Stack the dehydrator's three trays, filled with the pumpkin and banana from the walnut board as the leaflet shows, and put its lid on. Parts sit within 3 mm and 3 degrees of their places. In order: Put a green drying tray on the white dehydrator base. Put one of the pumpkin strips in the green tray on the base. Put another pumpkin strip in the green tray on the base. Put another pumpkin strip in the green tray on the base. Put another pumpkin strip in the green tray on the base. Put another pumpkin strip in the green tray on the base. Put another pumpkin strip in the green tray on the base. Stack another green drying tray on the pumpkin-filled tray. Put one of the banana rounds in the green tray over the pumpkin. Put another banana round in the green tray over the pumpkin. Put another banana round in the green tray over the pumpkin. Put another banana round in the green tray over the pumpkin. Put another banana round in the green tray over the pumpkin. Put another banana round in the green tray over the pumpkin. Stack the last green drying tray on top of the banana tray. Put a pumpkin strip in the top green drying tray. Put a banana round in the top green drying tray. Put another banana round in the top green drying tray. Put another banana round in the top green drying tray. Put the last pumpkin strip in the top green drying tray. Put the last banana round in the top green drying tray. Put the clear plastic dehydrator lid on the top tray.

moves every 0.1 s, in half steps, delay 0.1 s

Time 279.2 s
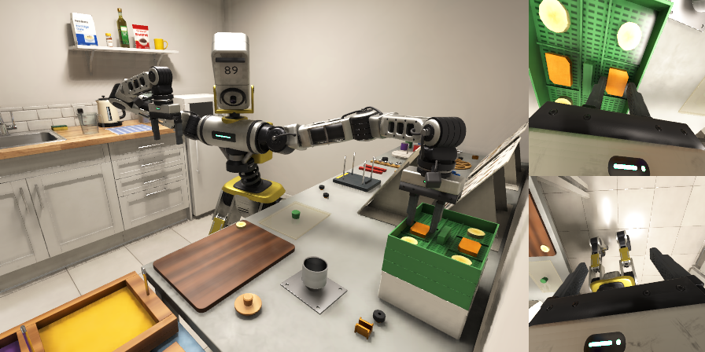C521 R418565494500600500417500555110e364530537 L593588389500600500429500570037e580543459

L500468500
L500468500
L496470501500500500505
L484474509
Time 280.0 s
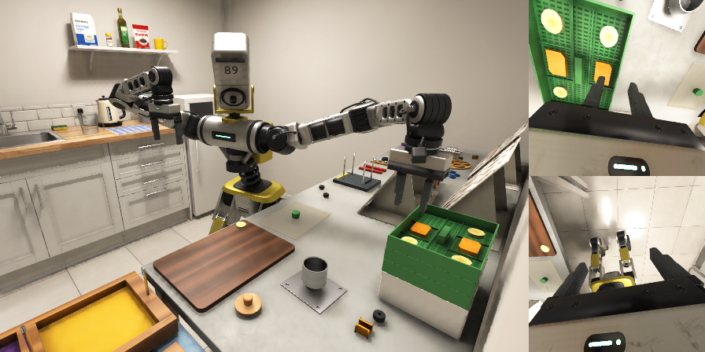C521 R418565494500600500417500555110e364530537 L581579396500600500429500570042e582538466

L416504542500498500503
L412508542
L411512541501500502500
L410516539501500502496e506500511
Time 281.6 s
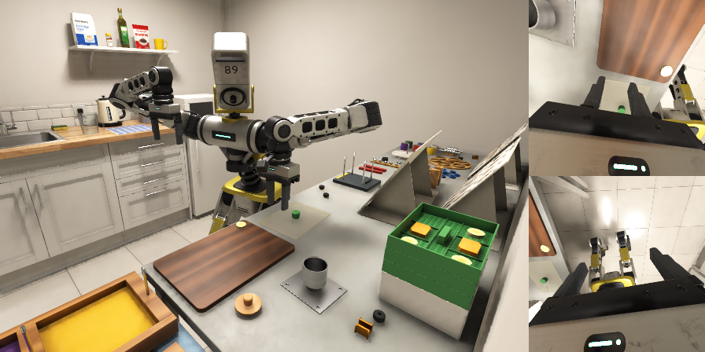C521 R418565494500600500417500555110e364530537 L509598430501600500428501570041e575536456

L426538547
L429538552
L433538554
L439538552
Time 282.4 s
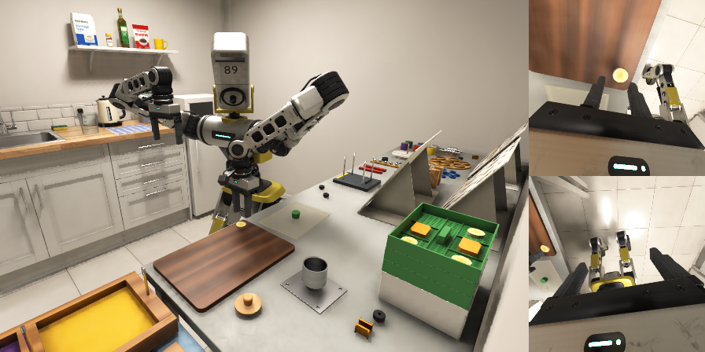C521 R418565494500600500417500555110e364530537 L485615449501600500428501570041e544520442

L496534501e496536471
L499528498
L500524500e498522484
L500518500
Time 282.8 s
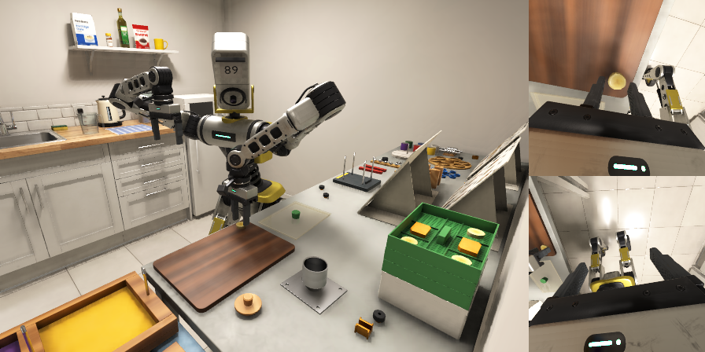C521 R418565494500600500417500555110e364530537 L485622449500600500428500570041e543526437

L500514500
L499510498
L499506498
hold
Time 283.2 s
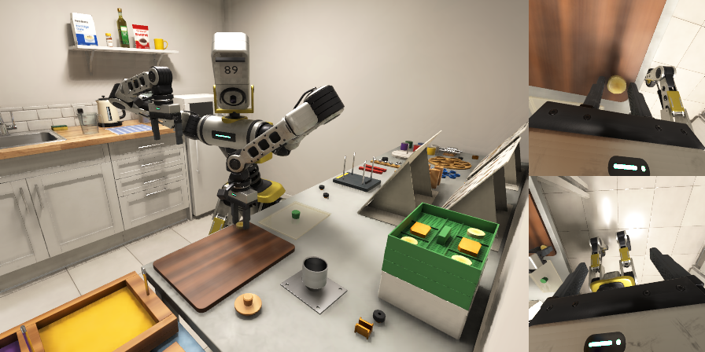C521 R418565494500600500417500555110e364530537 L485624449500600500428500570041e542527436

hold
L500500500500500500495
hold
L500500500500500500495
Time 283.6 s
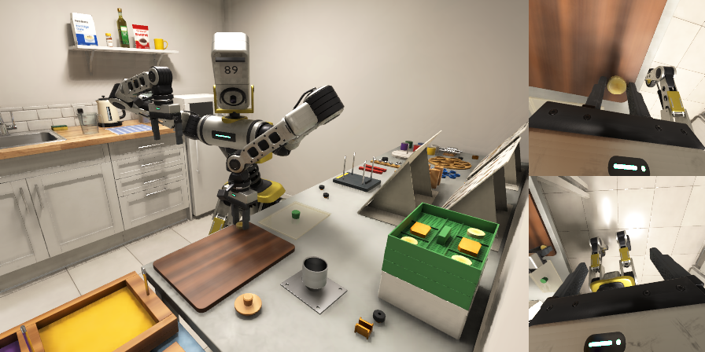C521 R418565494500600500417500555110e364530537 L485624449500600500428500570036e542527436

hold
L500500500500500500495
hold
L500500500500500500495
L500500500500500500504
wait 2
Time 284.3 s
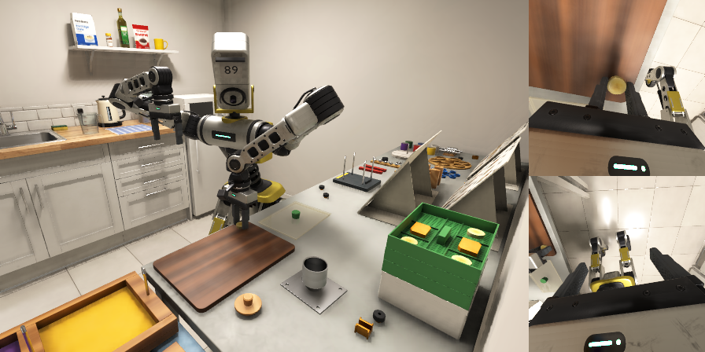C521 R418565494500600500417500555110e364530537 L485624449500600500428500570032e542527436

hold
Le492486506
Le481472511
Le478470514
L500498500
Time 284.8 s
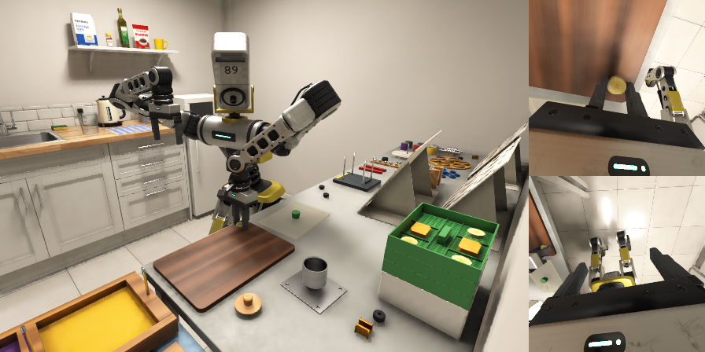C521 R418565494500600500417500555110e364530537 L485624449500600500428500570032e539523438

L500494500
L503488500
L500484500
L500476500
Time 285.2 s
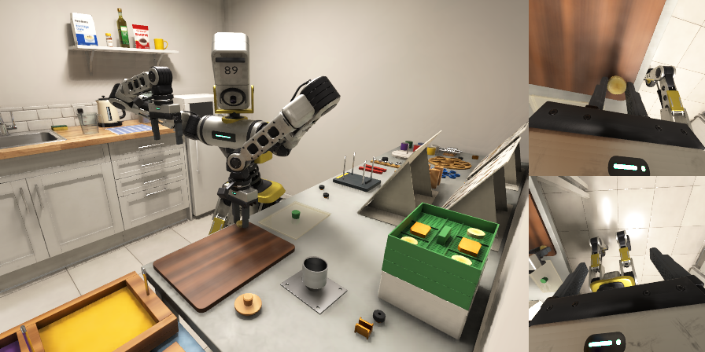C521 R418565494500600500417500555110e364530537 L485622449500600500428500570032e540521439

L502466499
L508460491
L517458480
L529458469
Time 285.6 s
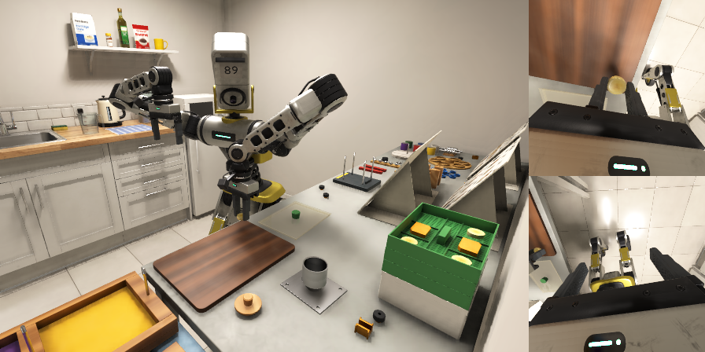C521 R418565494500600500417500555110e364530537 L488613446500600500428500570032e548521444

L540460460
L551460455
L559458452
L566458454
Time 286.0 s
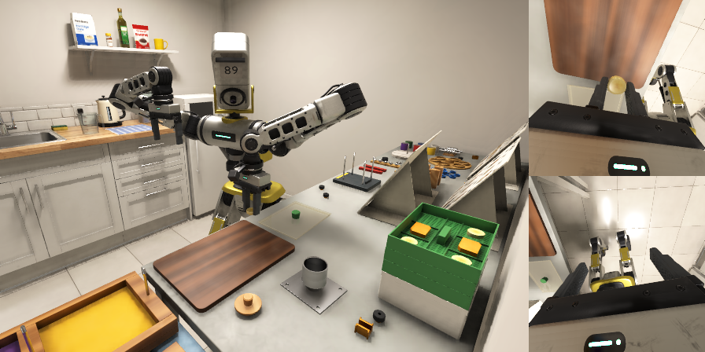C521 R418565494500600500417500555110e364531537 L497605437499600500428499570032e565528450

L571460458
L574464465e562558537
L573468471e544524547
L577468476e533488562
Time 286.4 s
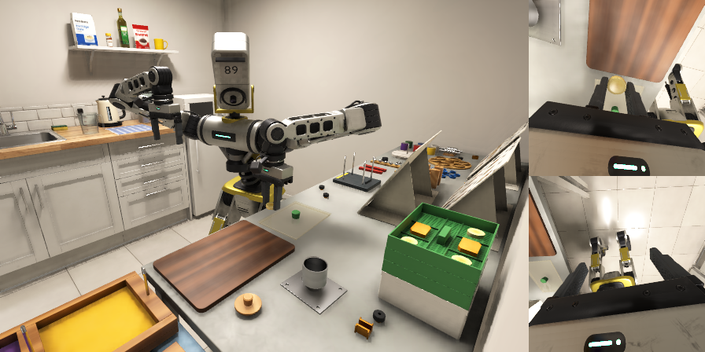C521 R418565494500600500417500555110e364530537 L514596429499600500429499570032e579539459

L583468478
L587470480
L589472482
L588472485
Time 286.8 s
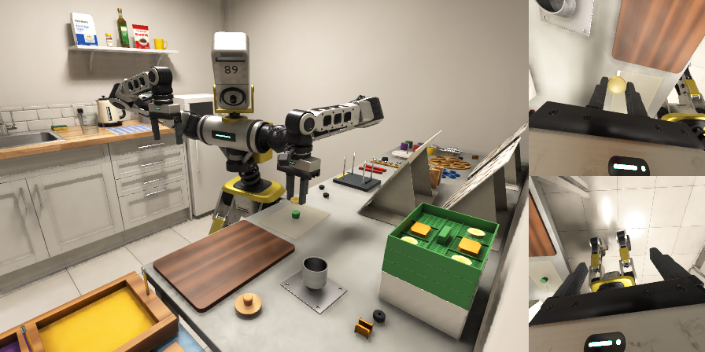C521 R418565494500600500417500555110e364530537 L531590426499600500428499570032e584535474

L588472485
L588476485
L588478485
L588480485
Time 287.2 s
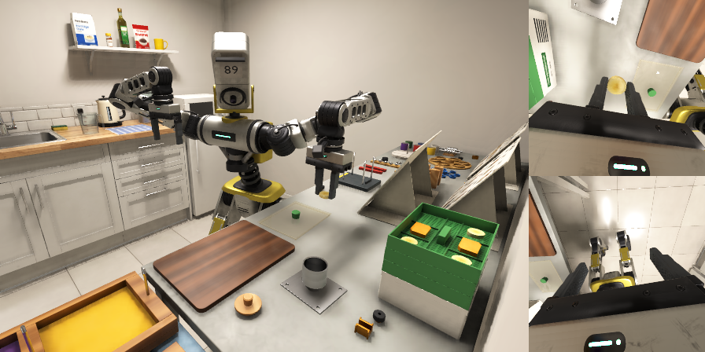C521 R418565494500600500417500555110e364530537 L550585422499600500428499570032e586533485

L590482484
L589486482
L587486480
L586490479
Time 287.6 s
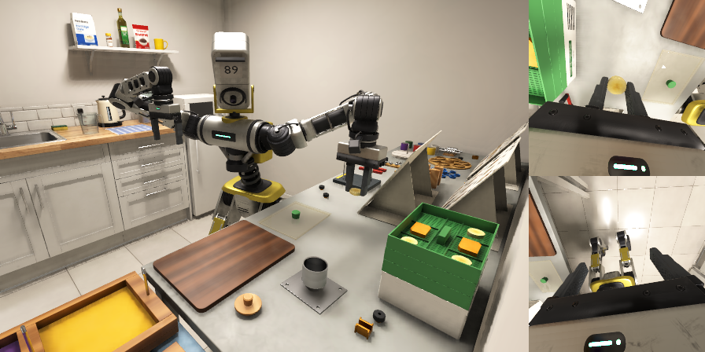C521 R418565494500600500417500555110e364530537 L569581419499600500428499570032e587534488

L585492474
L585496470
L584498466
L577500463
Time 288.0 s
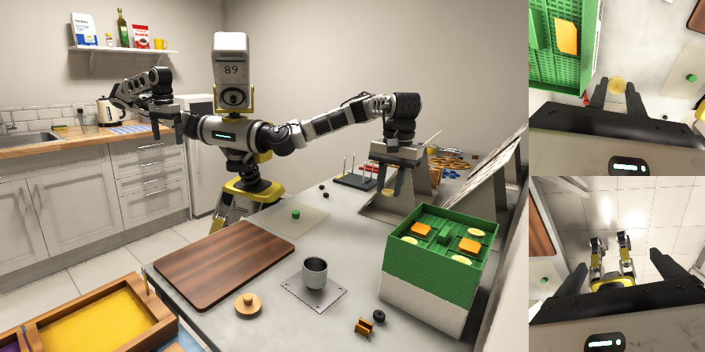C521 R418565494500600500417500555110e364530537 L588580413499600500428499570032e587535484

L569502462
L558504465
L546504468
L534506475
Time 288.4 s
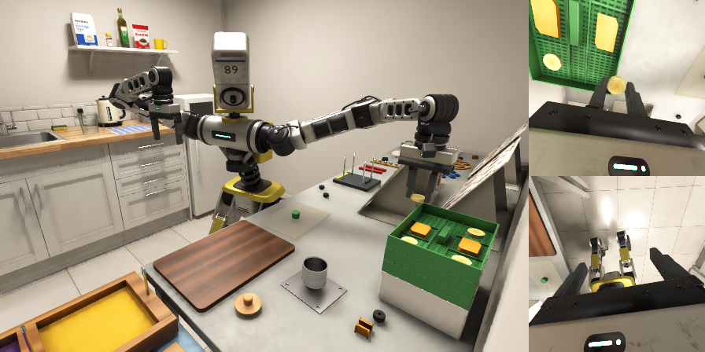C521 R418565494500600500417500555110e364530537 L601580405499600500428499570032e586538474

L525510479
L517510485
L510508490
hold
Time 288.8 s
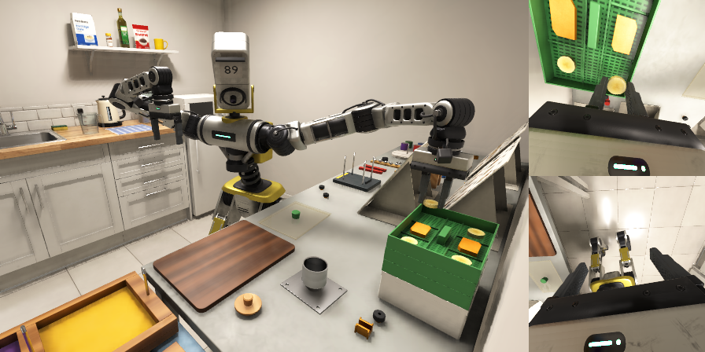C521 R418565494500600500417500555110e364530537 L605582402500600500428500570032e585540470

L502500499
hold
L500500500
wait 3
L499500498
hold
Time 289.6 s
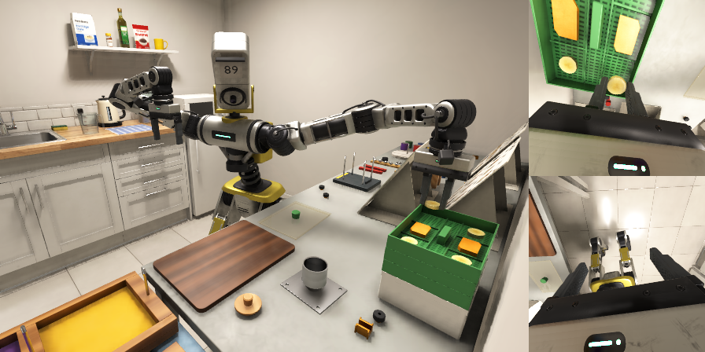C521 R418565494500600500417500555110e364530537 L605582402500600500428500570032e585540470

hold
L502504499500502500500
L503508498
L503512498
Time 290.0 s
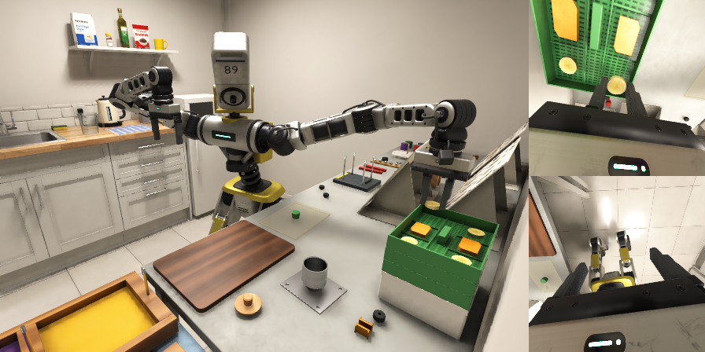C521 R418565494500600500417500555110e364530537 L605583401500600500429500570032e585541469

L500516500
L500520500
L500520500
L500520500
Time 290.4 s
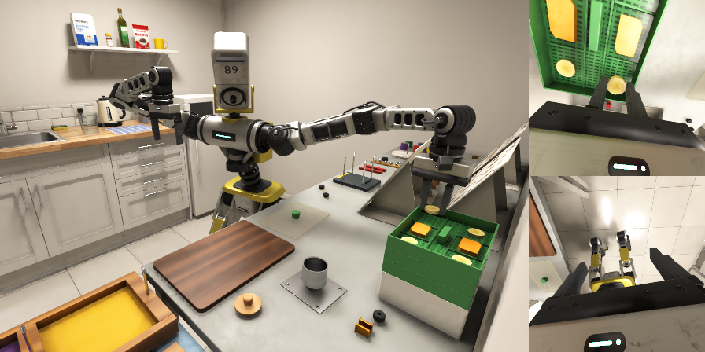C521 R418565494500600500417500555110e364530537 L606587401500600500429500570032e585542470

L500518500
L500516500
L500514500
L500510500
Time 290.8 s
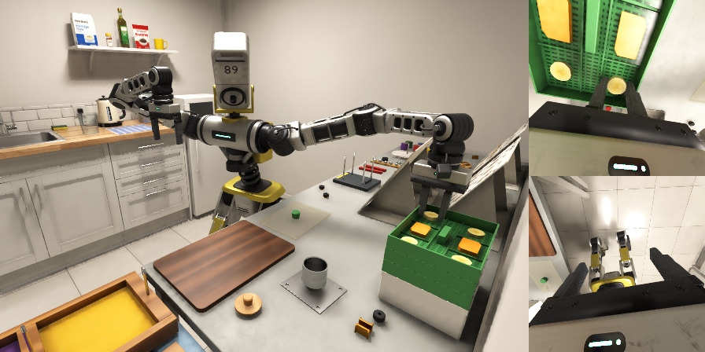C521 R418565494500600500417500555110e364530537 L606591401500600500429500570032e586543470

L500506500
L500504500
L500504500
hold
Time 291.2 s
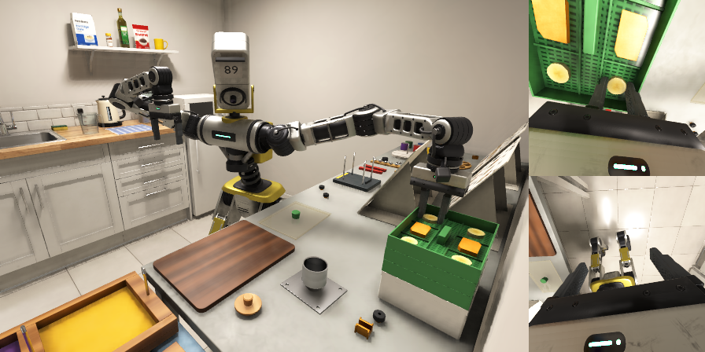C521 R418565494500600500417500555110e364530537 L606592401500600500429500570032e586543470

hold
hold
L500502500500500500515
L500502500500500500504
L500500500
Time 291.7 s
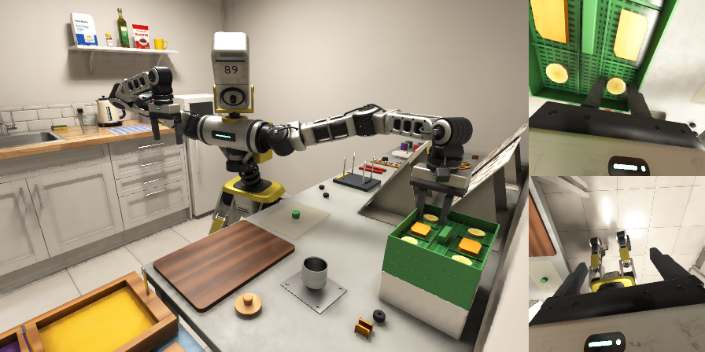C521 R418565494500600500417500555110e364530537 L606592401500600500429500570039e586543470

L500496500
L502488499
L503480500
L500476500
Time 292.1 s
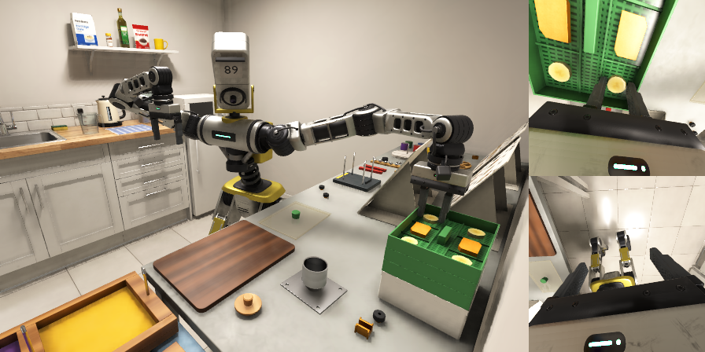C521 R418565494500600500417500555110e364530537 L606590401500600500429500570036e586542470

L500472500
L500470500
L500468500
L494468502
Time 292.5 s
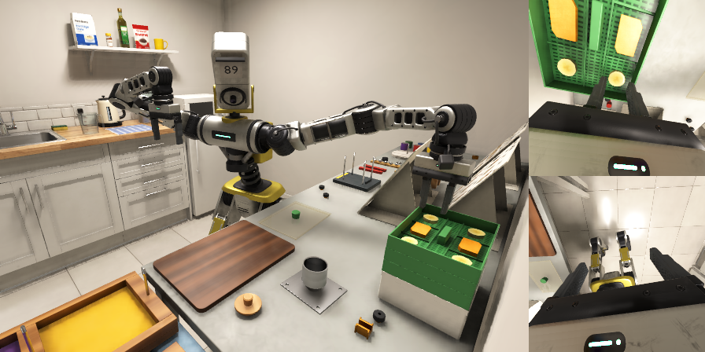C521 R418565494500600500417500555110e364530537 L606583401500600500429500570036e585540469

L486470505e500496503
L468474511501500502503
L449484518
L433490524500498500504
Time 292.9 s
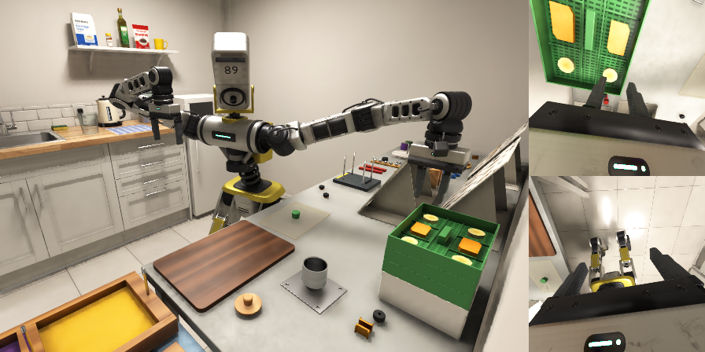C521 R418565494500600500417500555110e364530537 L597578404500600500429500570041e585539472

L423494527
L419496525
L425498523
L434498519501500502503
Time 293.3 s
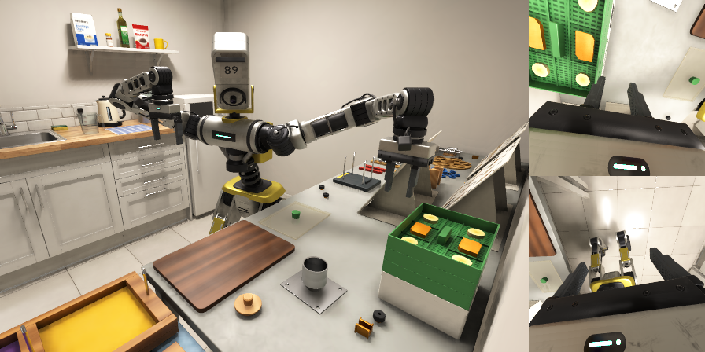C521 R418565494500600500417500555110e364530537 L581577410500600500428500570044e586536480

L443498514
L454500512
L466500510
L475500506
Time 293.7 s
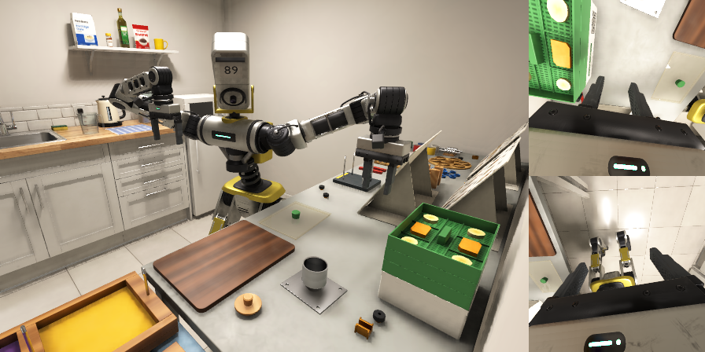C521 R418565494500600500417500555110e364530537 L572577412500600500428500570044e586534481

L484500502
L491502502
hold
L500500500
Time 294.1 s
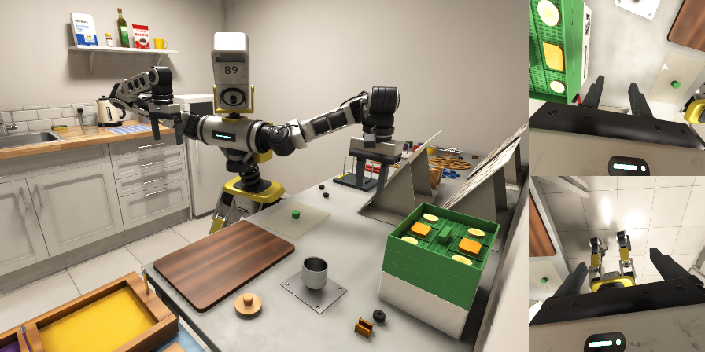C521 R418565494500600500417500555110e364530537 L570577412500600500428499570044e586534481

hold
hold
L496502501
L489504506
L482508509
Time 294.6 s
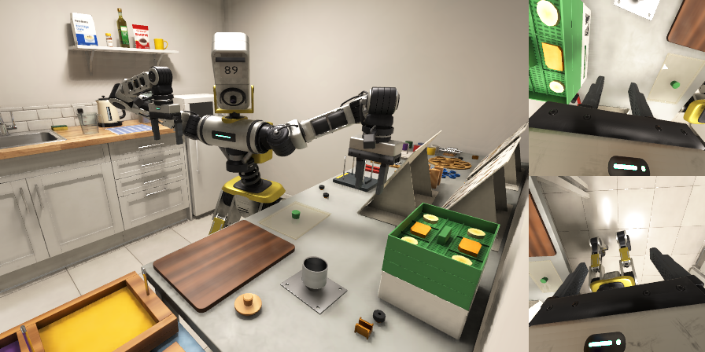C521 R418565494500600500417500555110e364530537 L568577413500600501428499570044e586534482

L473512510
L459518515
L448522521500498500504
L437526526
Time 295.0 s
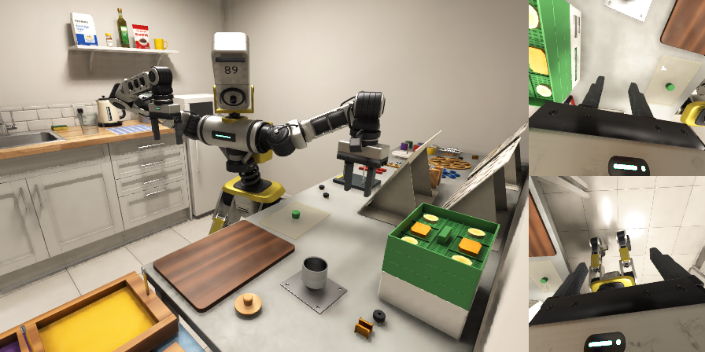C521 R418565494500600500417500555110e364530537 L560581416500600500428500569044e586534483

L428530531500498500500
L424530531
L424532531500498500500
L425532530
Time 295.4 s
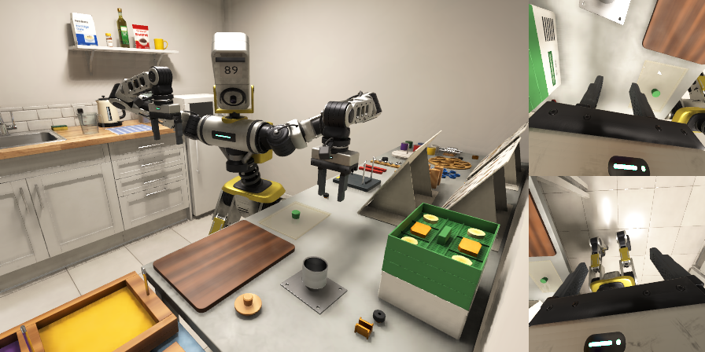C521 R418565494500600500417500555110e364530537 L544588423500600500427500568048e586534482

L427532532500498503500e500512473
L425532533
L425532530500498500500
L431530528
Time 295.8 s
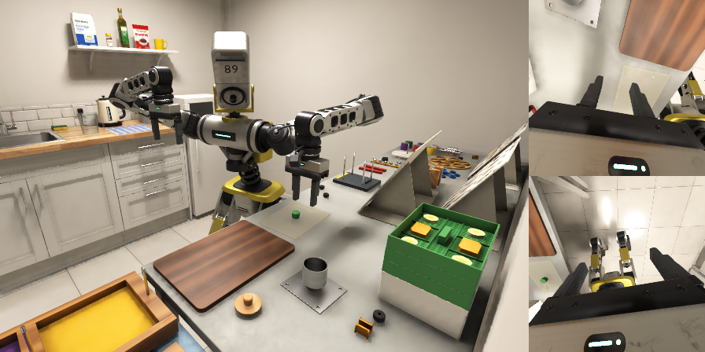C521 R418565494500600500417500555110e364530537 L526595430501600500426501567048e585536474

L437526526501498502500
L447522522
L456518518
L468514514
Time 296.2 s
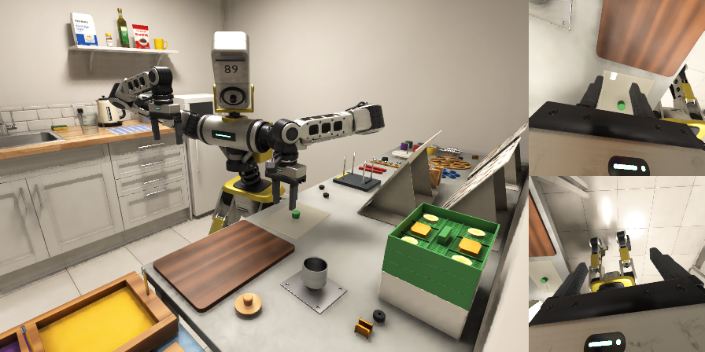C521 R418565494500600500417500555110e364530537 L516600434500600500425500566048e582542463

L476512511500498500500e491518474
L483508507
L488506504
L494502502
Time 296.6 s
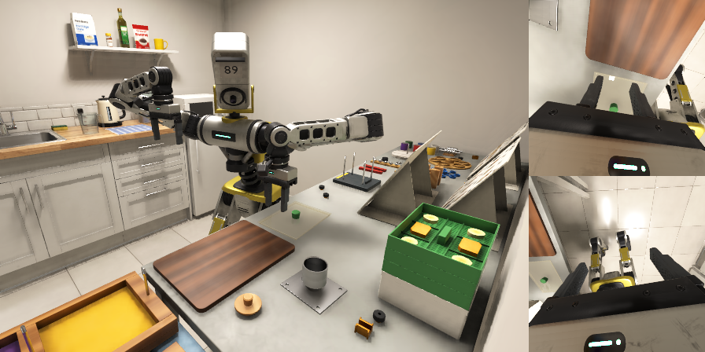C521 R418565494500600500417500555110e364530537 L512602436500600500425500566048e581546458

hold
hold
B497500500
B485500500
B469500500
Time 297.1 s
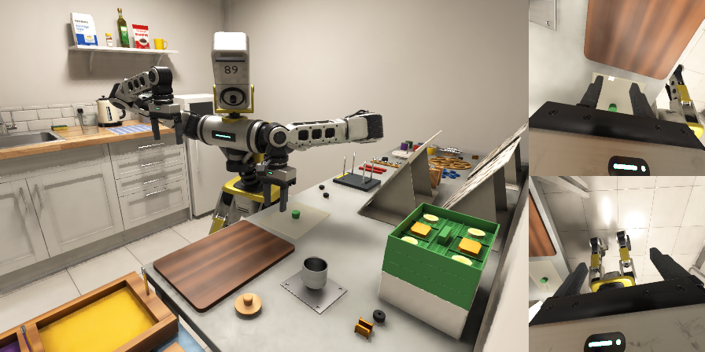C521 R418566495500600500417500555110e365530539 L512602437500600500425500566048e582546460

B455500500
B447500500
B446500500
B451500500
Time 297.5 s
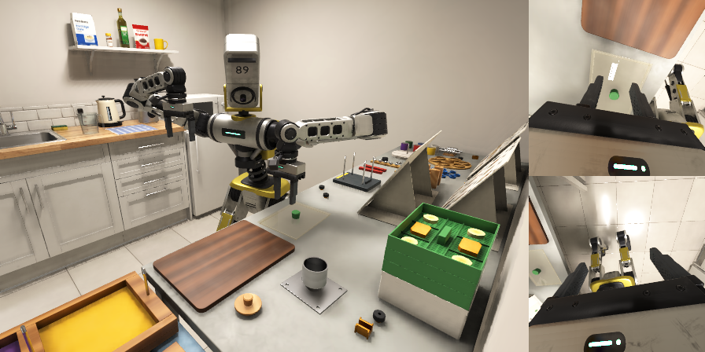C521 R431565514500600500417500555110e377530557 L525602456500600500425500566048e594546478

B462500500
B477500500
hold
hold
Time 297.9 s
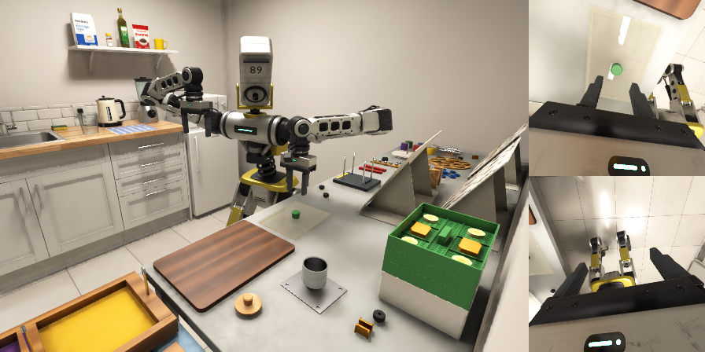C521 R438565524500600500417500555110e383530567 L531601466500600500425500566048e600546488

hold
hold
hold
hold
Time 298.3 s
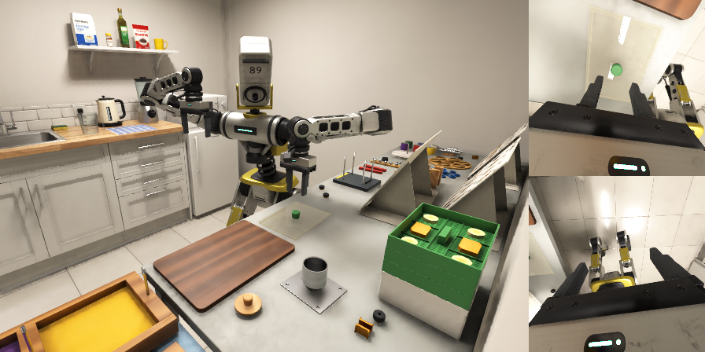C521 R437565523500600500417500555110e383530566 L531602465500600500425500566048e600546487

L500504500
L501510502500500500497
L501518502500500500507
L500526500
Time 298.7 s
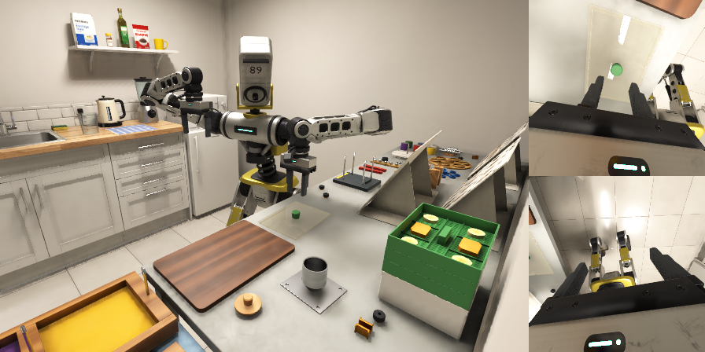C521 R437565523500600500417500555110e383530566 L531603466500600500425500566045e600546487

L500534500
L500542500500500500496
L500554500
L500562500
